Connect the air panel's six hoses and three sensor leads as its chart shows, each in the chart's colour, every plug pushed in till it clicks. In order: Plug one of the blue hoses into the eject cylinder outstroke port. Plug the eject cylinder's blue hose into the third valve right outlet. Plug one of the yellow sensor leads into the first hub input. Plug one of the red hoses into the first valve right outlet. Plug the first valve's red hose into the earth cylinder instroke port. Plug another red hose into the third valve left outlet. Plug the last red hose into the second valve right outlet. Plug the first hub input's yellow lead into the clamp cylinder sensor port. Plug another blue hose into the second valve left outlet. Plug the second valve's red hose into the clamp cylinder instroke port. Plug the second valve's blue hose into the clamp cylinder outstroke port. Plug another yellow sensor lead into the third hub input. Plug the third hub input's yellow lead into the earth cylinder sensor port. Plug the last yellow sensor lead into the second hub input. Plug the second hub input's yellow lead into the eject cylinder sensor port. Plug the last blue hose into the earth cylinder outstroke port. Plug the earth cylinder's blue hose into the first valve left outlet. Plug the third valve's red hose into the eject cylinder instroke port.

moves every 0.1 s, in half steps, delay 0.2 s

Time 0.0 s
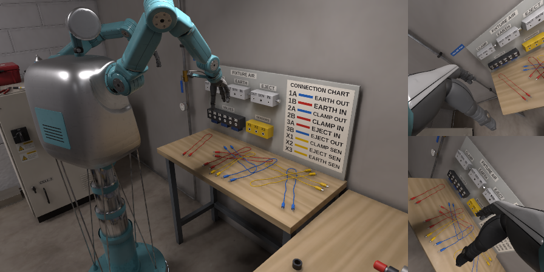C525 R509602546500600500551500586096t515488623i521606624m504606625e465507482 L427571619500600500449500414096t515512623i521394624m504394625e351531635

hold
R500504500 L500504500e505512502
R500514500e500508509 L500514500e508532508
R500528500e497520514 L501528502e512554512
R501542502e499532513 L501542502e515570513
R501552502e503542512 L501554502e515578513
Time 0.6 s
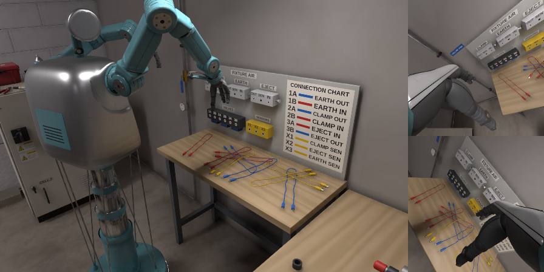C525 R509605546500600500551500586096t515488623i521606624m504606625e465509484 L427574619500600500449500414096t515512623i521394624m504394625e352537636

R500554500e505544511 L502554499e515574513
R500548500e501542508 L502548499e513566510
R500544500e501542506 L500546500e513562510
R500544500e500540504 L498544501e510560509
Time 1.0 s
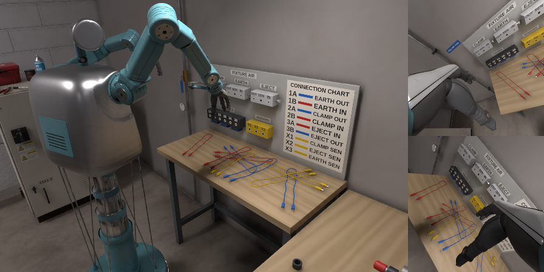C525 R509616546500600500551500586096t515488623i521606624m504606625e466517486 L427585619500600500449500414096t515512623i521394624m504394625e355552639

R500540500e498540505 L500540500e510556509
R500542500e498540505 L501542502e512558508
R500542500e498540505 L500544500e512558508
R500542500e500542504 L500544500e514558507
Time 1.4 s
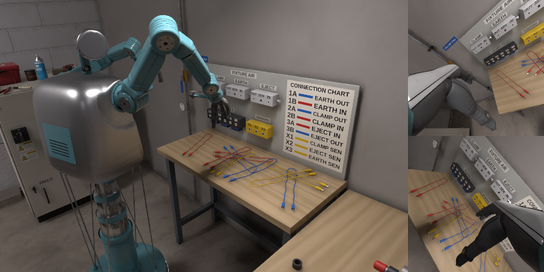C525 R509625546500600500551500586096t515488623i521606624m504606625e465526487 L427594619500600500449500414096t515512623i521394624m504394625e357565640

R500540500e498540505 L500540500e514558507
R500540500e498540505 L500538500e514558507
R500538500e495538504 L499538498e514554507
R500532500e491536504 L499532498e511542506
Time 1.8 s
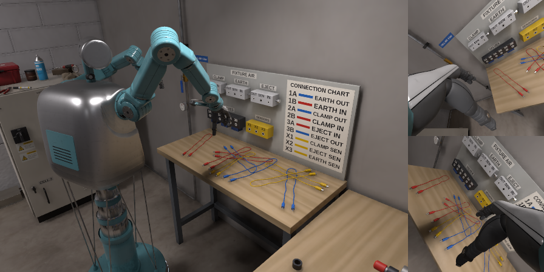C525 R509634546500600500551500586096t515488623i521606624m504606625e465534488 L427603619500600500449500414096t515512623i521394624m504394625e360577642

R499520498e487528501 L499520498e508526503
Le504508500
hold
hold
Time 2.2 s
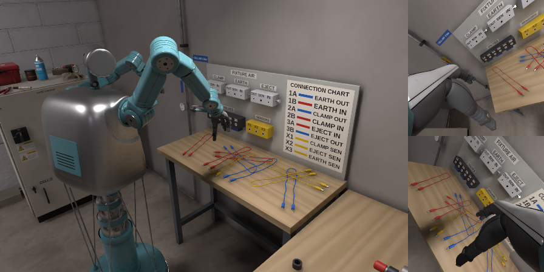C525 R509638546500600500551500586096t515488623i521606624m504606625e463540488 L427607619500600500449500414096t515512623i521394624m504394625e362583643

hold
hold
hold
Rm500497500
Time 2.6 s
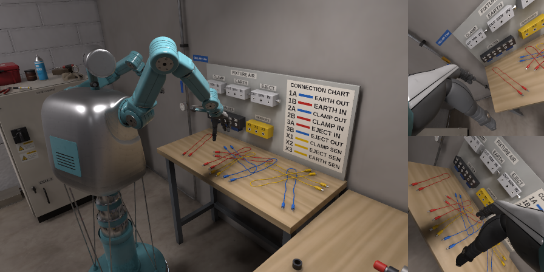C525 R509638546500600500551500586096t515488623i521606624m504606625e463540488 L427607619500600500449500414096t515512623i521394624m504394625e362583643

Ri498500500m500480498
Ri496500500m500453483
Ri495500500m502444459
Rm502461454
Ri498500500m502485467
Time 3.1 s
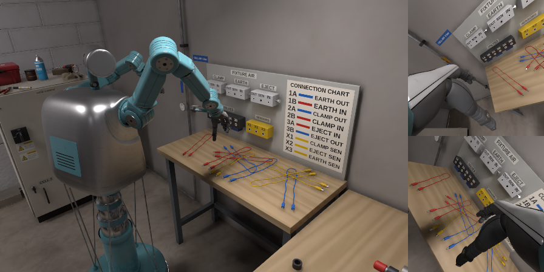C525 R509638546500600500551500586085t515488623i518605624m504570616e463540488 L427607619500600500449500414096t515512623i521394624m504394625e362583643

hold
hold
hold
hold
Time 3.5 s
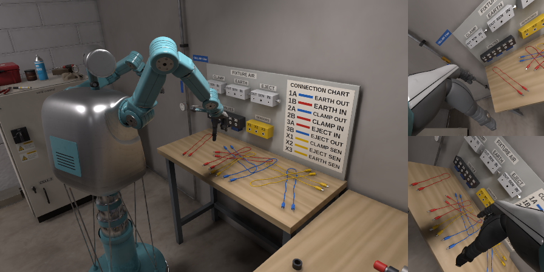C525 R509638546500600500551500586072t515488623i516605624m506544575e463540488 L427607619500600500449500414096t515512623i521394624m504394625e362583643

L499502498497502499500
L497506499494504501500
L496508500487506501500e493524510
L493510499483510501500e489534514
L491512500480512498500e487542515
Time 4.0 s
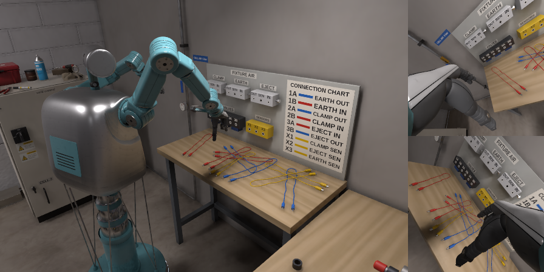C525 R509638546500600500551500586072t515488623i516605624m506544575e463540488 L426608619500600497447497415096t515512623i521394624m504394625e361585644

L489514500477514497500e483550516
L486516504472514497500e482558514
L484516507470516496500e474566516
L478518510468516492500e469574514
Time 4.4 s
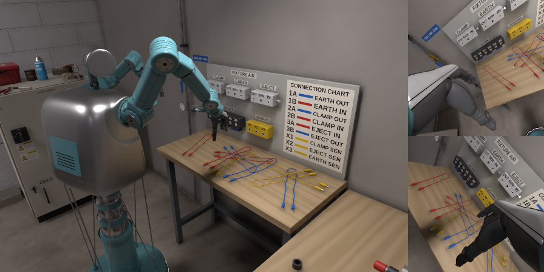C525 R509638546500600500551500586072t515488623i516605624m506544575e463540488 L424610618500598481439485422096t515512623i521394624m504394625e357595647

L474520516467516490500e463580510
L470522522468516488500e457586506
L466526526468514486500e451586502
L459530531468512481500e443592494
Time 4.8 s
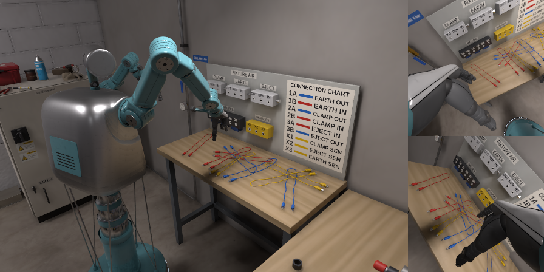C525 R509638546500600500551500586072t515488623i516605624m506544575e463540488 L420614620502591459430472434096t515512623i521394624m504394625e350612649

L451532539470510481500e435592487
L445536544473508479500e429590478
L439540544477504477500e424586472
L430544546481500478500e419582464
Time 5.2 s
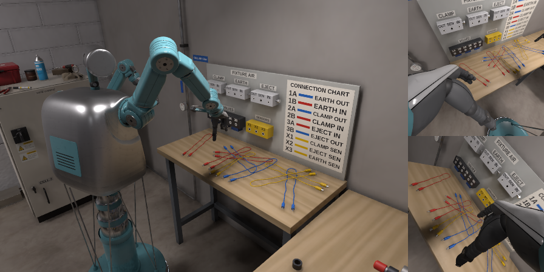C525 R509638546500600500551500586072t515488623i516605624m506544575e463540488 L411620626510579439421469448096t515512623i521394624m504394625e336631647

L422548547487496480500e413574455
L416550543489494481500e410564450
L410552539495492483500e406554445
L407552536501490487500e406542441
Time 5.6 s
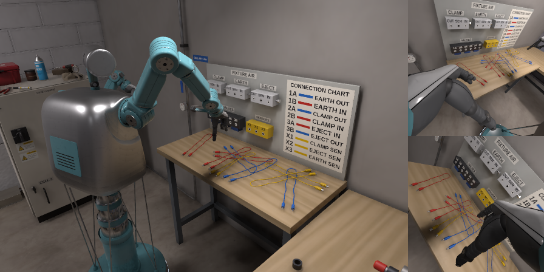C525 R509638546500600500551500586072t515488623i516605624m506544575e463540488 L396629636523568430417477450096t515512623i521394624m504394625e318647638

L403548532504490489500
L401542524508490492500
L403538518512492497500e411508441
L405534513515494500500e414496444
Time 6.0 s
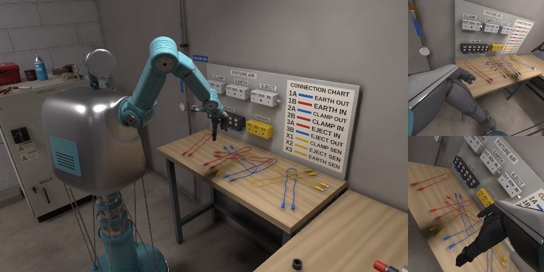C525 R509638546500600500551500586072t515488623i516605624m506544575e463540488 L377639643535566433418486444096t515512623i521394624m504394625e298654625

L410526509518494501500e419488446
L415520505519496505500e427480447
L422514501518498507500e432472455
L430508500519502509500e439468461
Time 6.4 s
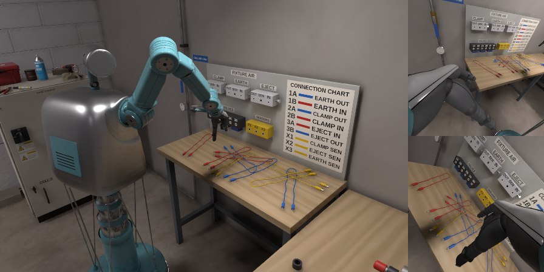C525 R509638546500600500551500586072t515488623i516605624m506544575e463540488 L357645646539572443422494438096t515512623i521394624m504394625e281653613

L438504499519504509500e446466467
L446500497517504510500e452464471
L455498498517504508500e461466476
L462496497515506509500e467468479
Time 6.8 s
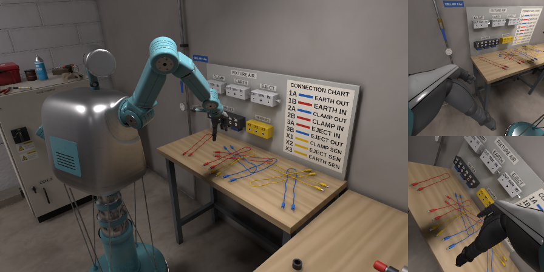C525 R509638546500600500551500586072t515488623i516605624m506544575e463540488 L343647646534582454421498439096t515512623i521394624m504394625e270646605

L469494498512506508500e472470486
L475494498510506507500e477474488
L481496497510504507500e483478490
L486498497507504506500e486484493
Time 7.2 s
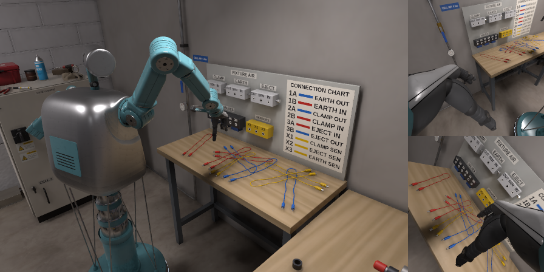C525 R509638546500600500551500586072t515488623i516605624m506544575e463540488 L335647646528588462419500441096t515512623i521394624m504394625e264640602

L493498499503504503500e490488498
L496498502503502501500
hold
L499500498
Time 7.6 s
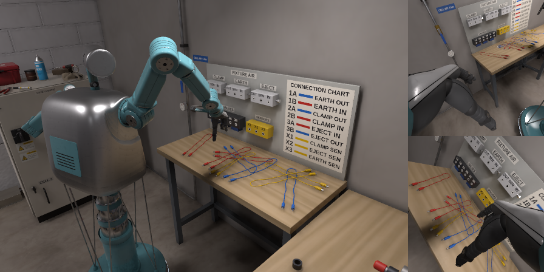C525 R509638546500600500551500586072t515488623i516605624m506544575e463540488 L332646646524590465417500444096t515512623i521394624m504394625e262637601

hold
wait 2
R502500499
R508500499504504500500
R517502499510510502500
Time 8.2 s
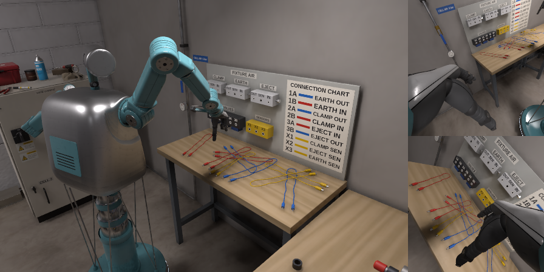C525 R509638546500600500551500586072t515488623i516605624m506544575e463540488 L332646646524591465417500444096t515512623i521394624m504394625e262637600

R527506497512514503500
R537510495517520504500
R543514494522524506500
R550520494526528508500
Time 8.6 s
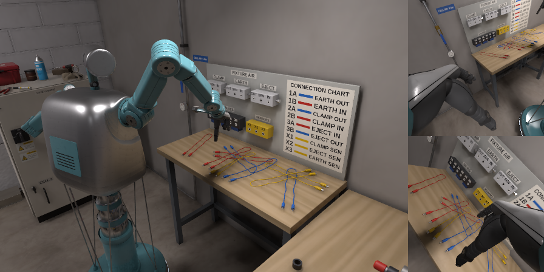C525 R513639546498600507558495582072t515488623i516605624m506544575e466545483 L332646646524591465417500444096t515512623i521394624m504394625e262637600

R554530494527530512500
R555542496528534514500
R553556501527534517500
R551570511526534519500
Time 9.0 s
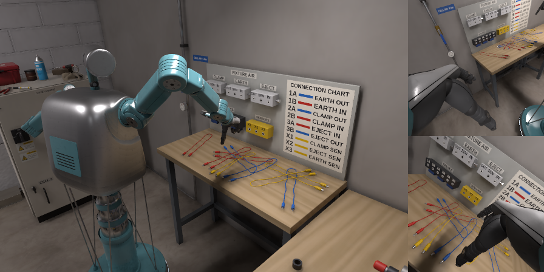C525 R524644545495596526574486566072t515488623i516605624m506544575e473559473 L332646646524591465417500444096t515512623i521394624m504394625e262637600

R547582523525532522500
R538590538524530525500
R528596553520528526500
R516598572516524526500
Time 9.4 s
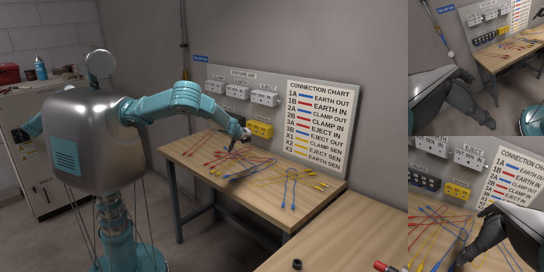C525 R534659549489588546589488544072t515488623i516606624m506544575e483581470 L332646646524591465417500444096t515512623i521394624m504394625e262637600

R506596589512518523500
R499590603509514520500
R492578612505510517500
R487564619502506514500e535564596
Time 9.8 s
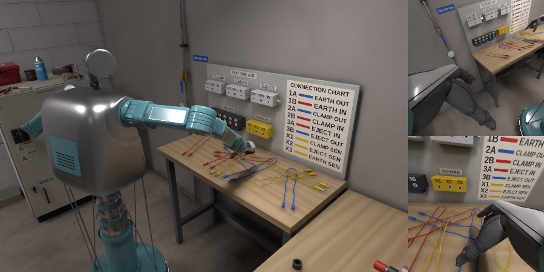C525 R536679565481579558596502529072t515488623i516606624m506544575e494602482 L332646646524591465417500444096t515512623i521394624m504394625e262637600

R483546625498502510500e531544606
R484528629e526528615
R483520621496500500500e518520610
R488502612496500495500e510508603
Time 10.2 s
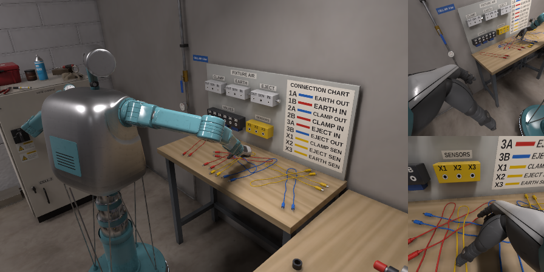C525 R533691591475577559596511526072t515488623i516606624m506544575e500613503 L332646646524591465417500444096t515512623i521394624m504394625e262637600

R489492605495498493500e504498599 L500500500
R492482595496498491500e499490588
R495476583498498490500e496486576
R496474570498498490500e493484564
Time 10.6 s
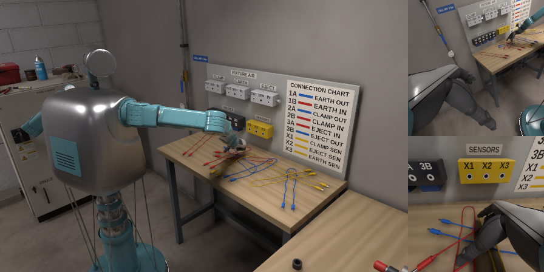C525 R531692614477579556596509527072t515488623i516606624m506544575e502613524 L332646646524591465417500444096t515512623i521394624m504394625e262637600

R499474557498498490500e492484552
R500478544500498491500e493488540
R499484529499500494500
R500490515500500496500
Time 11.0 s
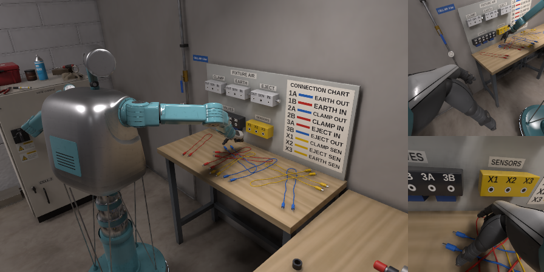C525 R530687628482581555596503528072t515488623i516606624m506544575e500609535 L332646646524591465417500444096t515512623i521394624m504394625e262637600

R501496506
hold
hold
R500502500
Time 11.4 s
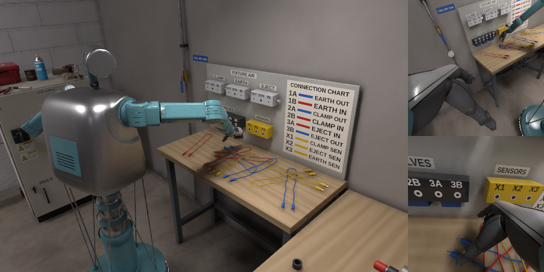C525 R531685631484582555596500528072t515488623i516606624m506544575e500609537 L332646646524591465417500444096t515512623i521394624m504394625e262637600

R500510500t500506501i500495501
R500522500t500511501i500489501
R498538501t500512501i500489501
R499548498t500511499i499488495
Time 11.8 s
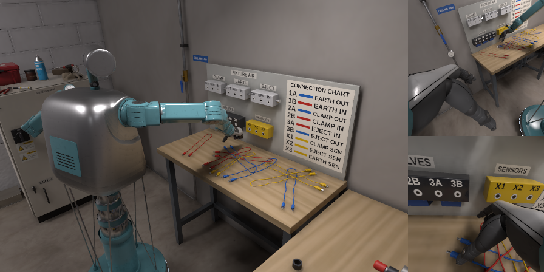C525 R531687631484582555596500528063t515494624i516599625m506544575e500611537 L332646646524591465417500444096t515512623i521394624m504394625e262637600

R499542498t500511493i499487487
R500530500t500512486i501486483
R500516500t500511484i501489488
R500506500t501509488i502490494
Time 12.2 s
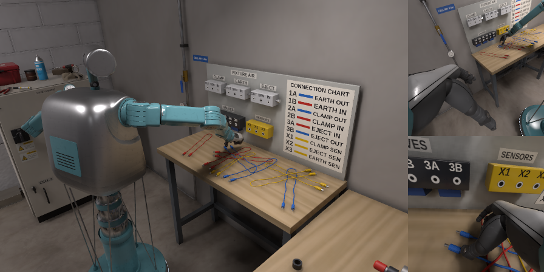C525 R530695631484582555596500528038t516510618i515581613m506544575e498617539 L332646646524591465417500444096t515512623i521394624m504394625e262637600

Rt501511494i501490499
Rt501510498i501495500
R500500500498500501500t501509500i500495500
Rt500499500i501498499m500500499
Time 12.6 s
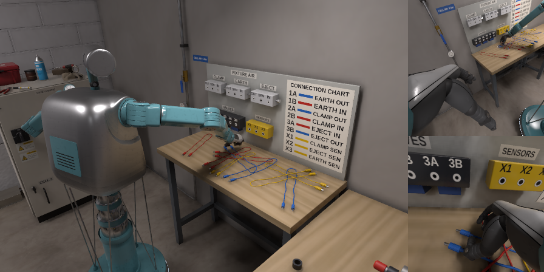C525 R530696631484582555596500528019t517522606i517569608m506544575e498618539 L332646646524591465417500444096t515512623i521394624m504394625e262637600

Rt500505498i502490496m500500497
Rt500498500i500498500m500499500
Rt500502500m500500501
R500502500t501502499i500499500m500500501
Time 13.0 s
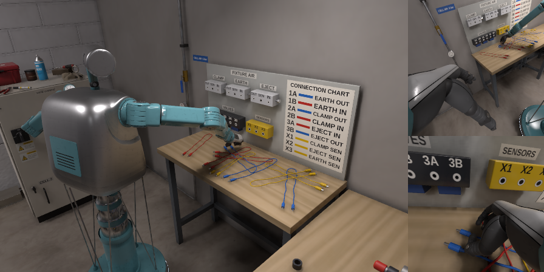C525 R530696631483582555596501528011t517527606i518562606m506544573e498617540 L332646646524591465417500444096t515512623i521394624m504394625e262637600

R501510502t501512496i502490495m500500497
R502520504t500501500i500501500m500500501
R500528504502500499500i499505502m500500501
R500530504
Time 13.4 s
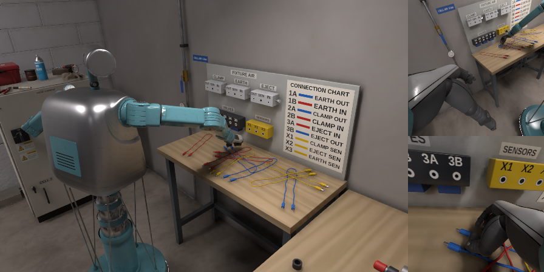C525 R531698631483582555596500528003t518533604i519559604m506543572e497619541 L332646646524591465417500444096t515512623i521394624m504394625e262637600

R500528504t500498501
R498522510
R495514518
R493506523e488502527
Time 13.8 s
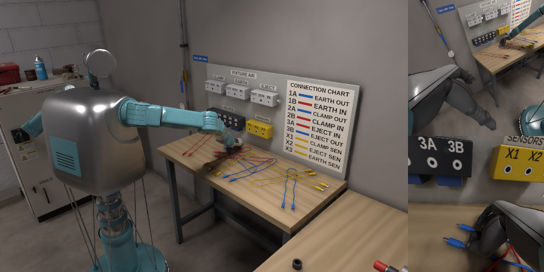C525 R531704632484582555596500528011t517528606i518566607m506543574e494624543 L332646646524591465417500444096t515512623i521394624m504394625e262637601

R494504520
R496504515499500498500
R497504508
hold
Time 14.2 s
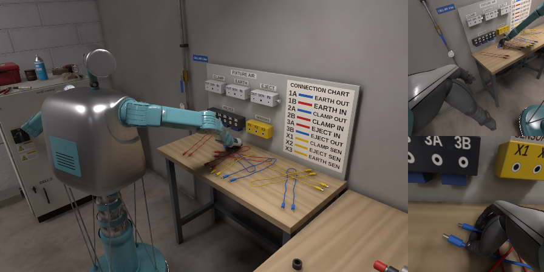C525 R529704636484582555596500528011t517528606i518566607m506543574e493624547 L332646646524591465417500444096t515512623i521394624m504394625e262637601

hold
R497504508t500499501
R495504513
R494504516
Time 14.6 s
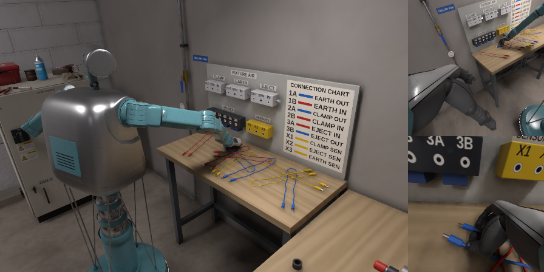C525 R529704636484582555596500528011t517528606i518566607m506543574e492624548 L332646646524591465417500444096t515512623i521394624m504394625e262637601

R494506516
hold
hold
hold
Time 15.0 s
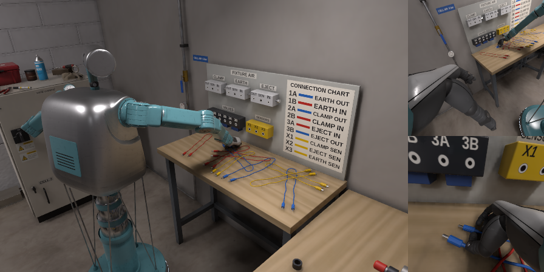C525 R529704639484582555596500528012t517528606i518566607m506543574e491624550 L332646646524591465417500444096t515512623i521394624m504394625e262637601

R496506506
R493506510
R492506512
R492506512
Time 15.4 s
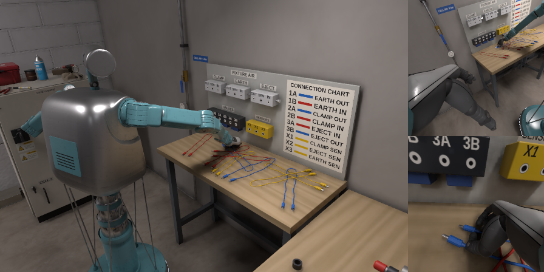C525 R528704640484582555596500528012t517528606i518566607m506543574e491625551 L332646646524591465417500444096t515512623i521394624m504394625e262637601

R493506510
hold
hold
hold
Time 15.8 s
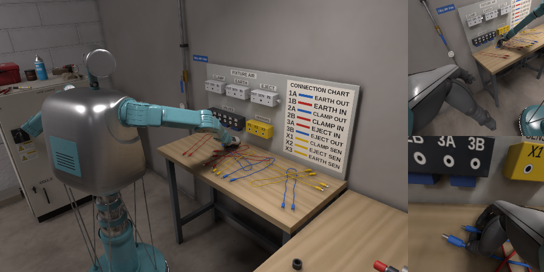C525 R527704641484582555596500528012t517528606i518566607m506543574e490625552 L332646646524591465417500444096t515512623i521394624m504394625e262637601

hold
Rt500501500i500499500
Rt500505500i500495500
hold
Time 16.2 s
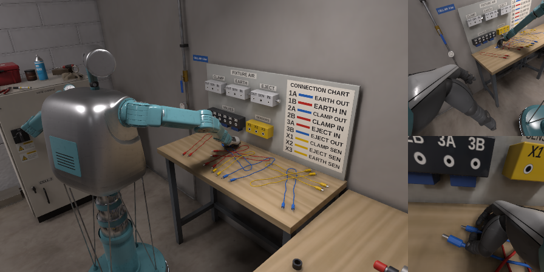C525 R527704641484582555596500528011t517528606i518566607m506543574e490625552 L332646646524591465417500444096t515512623i521394624m504394625e262637601

Ri500495500
Ri501495500
Ri501495500
Rt500503500i501495500
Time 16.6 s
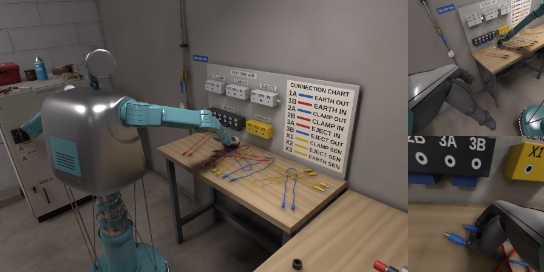C525 R527704641484582555596500529005t518532606i518560608m506543574e490625552 L332646646524591465417500444096t515512623i521394624m504394625e262637600

Rt499501500i500495500
Rt500502499i500498499
Rt500506497i501494497m500500497
Rt501510496i502491495
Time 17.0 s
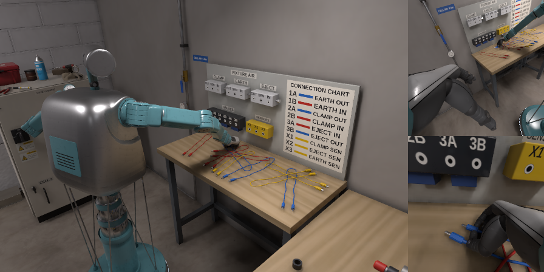C525 R527704641484582555596500528003t518532607i518556608m506543574e490625552 L332646646524591465417500444096t515512623i521394624m504394625e262637601

R500504500m500500497
Rm500500497
Rm500500497
Rt500509496m500500497
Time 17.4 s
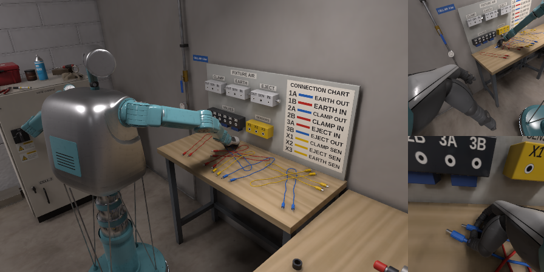C525 R527704641484582555596500528001t518534606i519556608m506544570e490625552 L332646646524591465417500444096t515512623i521394624m504394625e262637601

hold
Rt500510495i501490494m500500497
R500500500m500500497
R501496497501500502500m500500497
